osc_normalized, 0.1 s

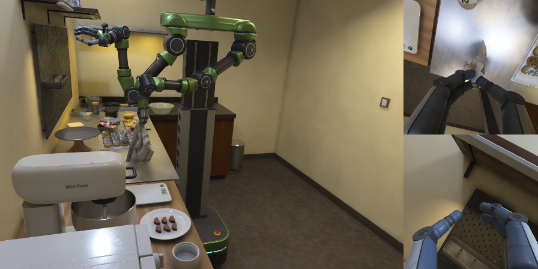R 199 -727 1590, 27 -96 6, -79 -19 58, 33, tips 0 -26 145, 12 25 147, -12 25 147. L 255 -429 1158, 0 0 -100, -97 -25 0, 0, tips 0 17 143, 12 0 145, -12 0 145. Camera 1767 -591 1606, -90 30 -31, 30 95 7

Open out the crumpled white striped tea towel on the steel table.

[0.000, 0.000, 0.000, 0.000, 0.000, 0.000, 0.46, 0.000, 0.000, 0.000, 0.000, 0.000, 0.000, 0.000, 0.000, 0.000, 0.000, 0.000, 0.000, 0.000, 0.000, 0.000, 1.00, 0.000, 0.000, 0.000, 0.000, 0.000, 0.000, 0.000, 0.000, 0.000]
